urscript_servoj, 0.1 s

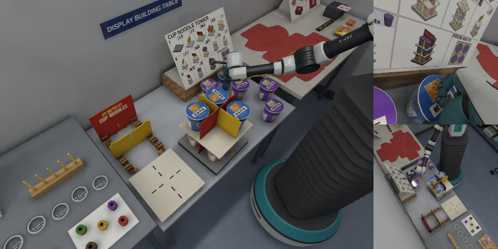R joints 22 26 51 -13 -78 97, 403 -579 98, 0 0 -100, -26 -97 0, 49, tips 14 11 124, 20 35 72, 4 116 124, -10 41 66, -21 39 60. Torso joints 430. Base. Camera 821 351 975, -12 -59 -80, -98 21 0
servoj([0.3770, 0.4564, 0.8945, -0.2310, -1.3623, 1.6959])
rq_move(124)
set_thumb([0.014, 0.011, 0.124])
set_index([0.020, 0.035, 0.072])
set_middle([0.004, 0.116, 0.124])
set_ring([-0.010, 0.041, 0.066])
set_little([-0.021, 0.039, 0.060])
set_torso([0.430])
set_base([0.000, 0.000, 0.0000])

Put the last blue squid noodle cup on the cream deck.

rq_move(165)
set_thumb([0.015, 0.016, 0.124])
set_index([0.019, 0.035, 0.072])
set_middle([0.004, 0.106, 0.126])
set_little([-0.021, 0.039, 0.059])
set_base([0.000, 0.000, 0.0002])
